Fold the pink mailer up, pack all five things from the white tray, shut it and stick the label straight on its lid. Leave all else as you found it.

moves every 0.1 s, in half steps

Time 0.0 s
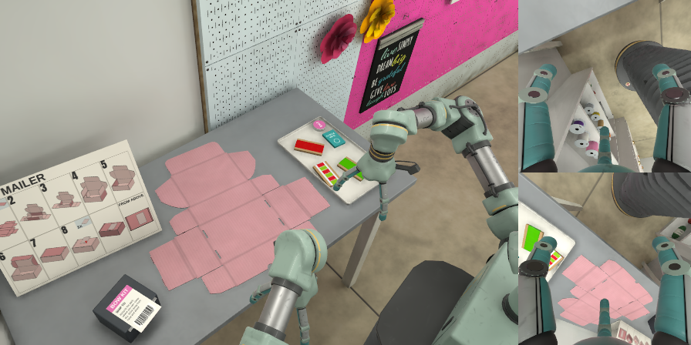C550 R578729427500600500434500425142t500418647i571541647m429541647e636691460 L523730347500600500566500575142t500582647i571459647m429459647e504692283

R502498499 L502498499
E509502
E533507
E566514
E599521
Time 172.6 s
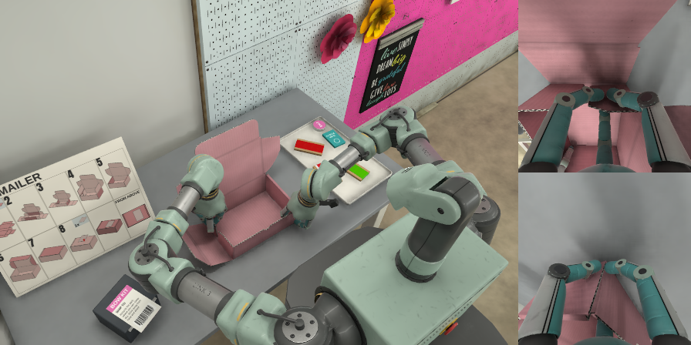C550 R534778438485597520459512410006t500486643i508504642m491505643e600701461 L471768426500600500409500540002t500510643i507497642m491495643e451708358

Lt500499501i498501500m502501500
Lt500493496i489504494m512507492
Lt500483489i477512482m523513482
L501498498t500483489i477512482m524513481
Lt500484490m524514481
Lt500484490i478510483m523513482
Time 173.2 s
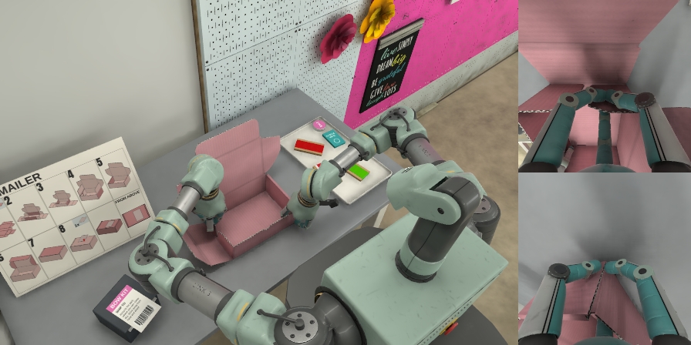C550 R534778438485597520459512410006t500486643i508504642m491505642e600701461 L471769426500600500408499540000t500508643i506499642m492496643e451708358

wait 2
Ri494496497m511500495 L504502498
L507508495
L508512493
L506514492
L505516494
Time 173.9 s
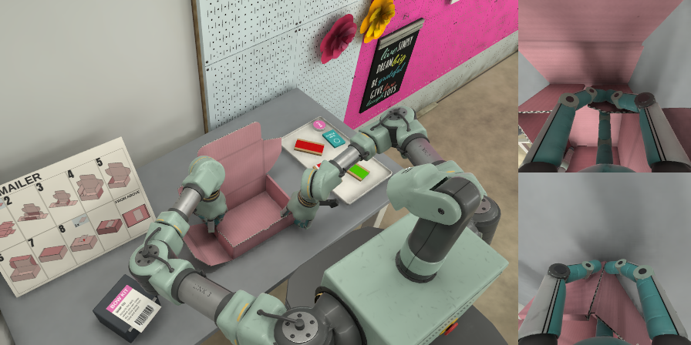C550 R534778438485597520459512410006t500486643i508504642m491505643e600701461 L471769426499600501408499540000t500508643i506499642m492496643e451709358

L504516495t500484490m523513483
hold
hold
hold
R500498497
R500494500497500498500t500504498m510500496
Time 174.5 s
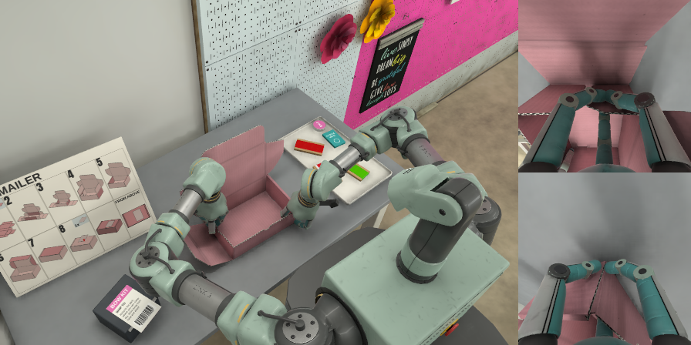C550 R534778438485597520459512410006t500486643i508504642m491505643e600701461 L472770426499600501408499540000t500507642i505499642m492495643e451710358

R498490503484500488500
R494486508469500475500
R490484513449500462500t500504499 L500510497
R487482513433500452500
R486482512427500450500
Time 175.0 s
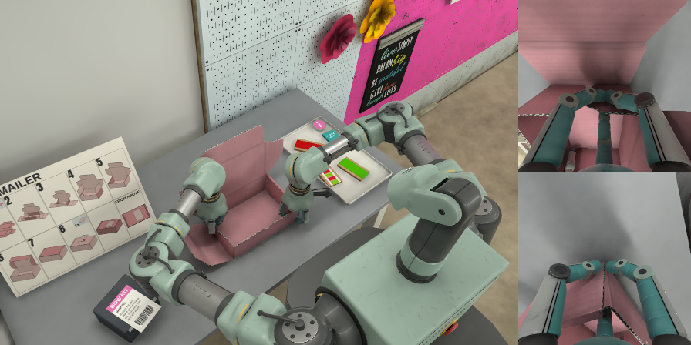C550 R534777439500600502460502408007t500486643i509505644m491506643e595696461 L472770426499600501408499540000t500507642i505499642m492495643e451710358

R487482507429500451500i492495495
R490484503437500460500t500503499i491494494
R493486499449500467500m510500495
R495490496467500481500t500502499i490493493m511501496
Rm511502496
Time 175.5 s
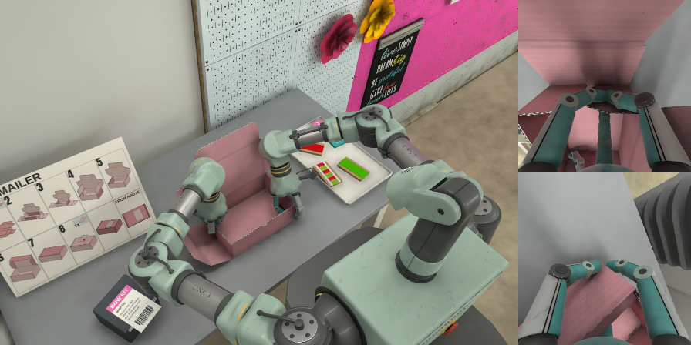C550 R533774440530587461456476413009t500486644i510506645m489504643e581697457 L471770426500600501408499540000t500507642i505499642m492495643e451710358

hold
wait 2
Ri489493492m512504496
hold
R500504497495500496500
R500510497
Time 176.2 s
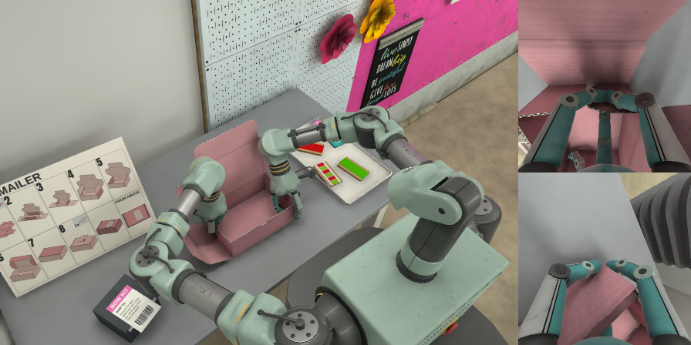C550 R533774440530585458455474414009t500486644i510506645m489504644e580698457 L471770426499600501408499540000t500508642i505499642m492496643e451710358

R500516497
R498522496495498496500t500502499i488492491
R498524496m511504496
R497526498i489494492 Lm523513482
R497528498
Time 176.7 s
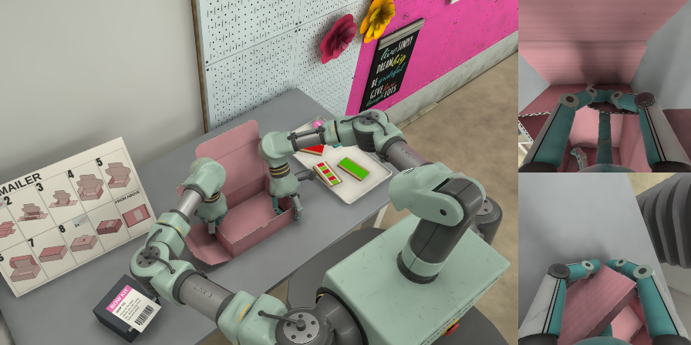C550 R532777440529586459456474414009t500485644i511505645m489503643e580700456 L472770426499600501408499540000t500508642i505499642m492496643e452710358

R500530497i488493491
Rt500505498i491496495m508498497
hold
hold
R501528496486498486500
R501532496481498482500
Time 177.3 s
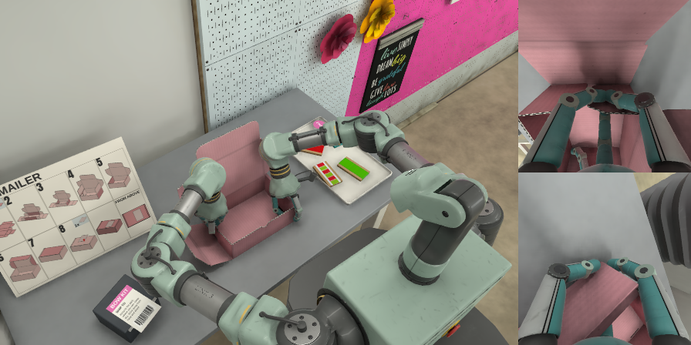C550 R532778440527587460456474414010t500484644i512505645m492504643e580701456 L472770426499600501408499540000t500508642i505499642m492496643e452710358

R500536497478498480500
R501540498476498479500
hold
hold
hold
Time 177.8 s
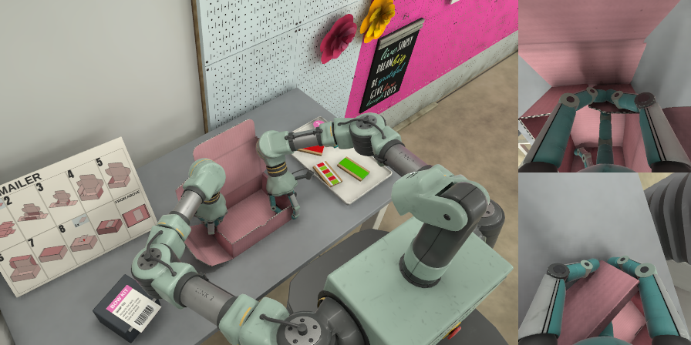C550 R530778442528587460455475414010t500483645i515504645m494504642e577701455 L471770425499600501408498540000t500508643i505500641m491497643e452710358

R498502506500500500500 L498502506500500500500
hold
R499502502494500498500
L501502498
hold
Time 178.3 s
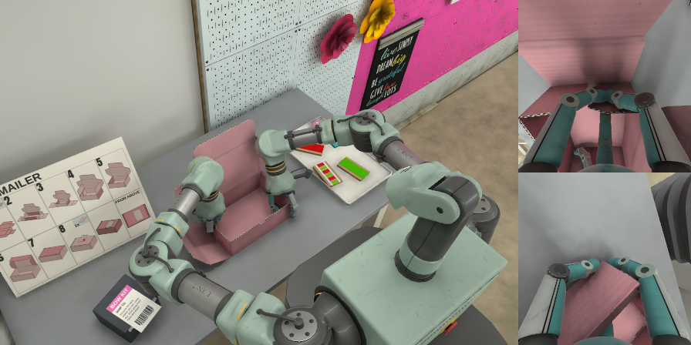C550 R529778444527589462456477413010t500483645i514506646m495504642e578700456 L470770427499600502408498539000t500508643i505499642m491497643e451710358

hold
hold
R504502495t500504498i494498497m503499498
Rt500501500i499500500m501500500
R505496497t500499500i502501500m499501500
R505490497t500498500i503502500m498502500
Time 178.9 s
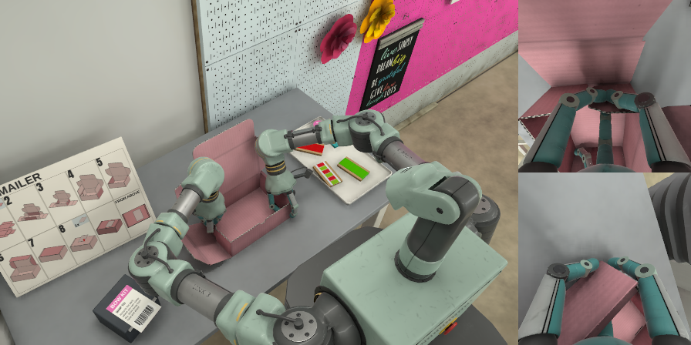C550 R529778444528588461456476414011t500482646i514505646m493504642e578700455 L470770426498600502408498539000t500508643i505499642m491497643e451710358

R505472497505502504500t500497500i503502500m497502500
R505450497514502511500t500493500i507505500m490506501
R503418500525502520500t500493501i506505501m487508503
R502392501533502526500t500497500m490506503
R489372501539508528500t500491501i509507501m487507503
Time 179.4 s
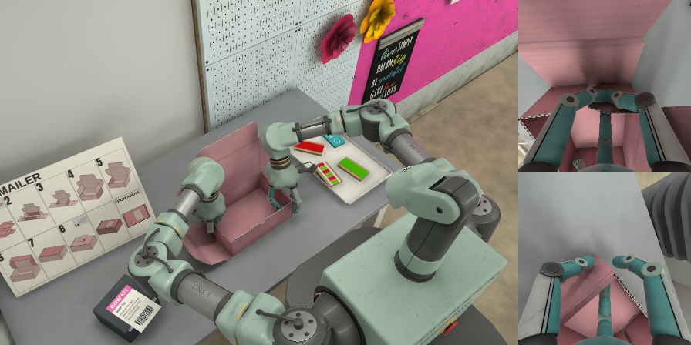C550 R529768444520593470457481412032t500474646i521511646m481511645e585692459 L470770426499600502408498540000t500508643i505499642m491497643e451710358

R468366502542518528500t500484500i515510500m484509501
R426396503538536520500t500486500m486508501
R388440506531554512500 Lm524512482
R364494504525564504500m495502500
R362536503520564503500m498501500
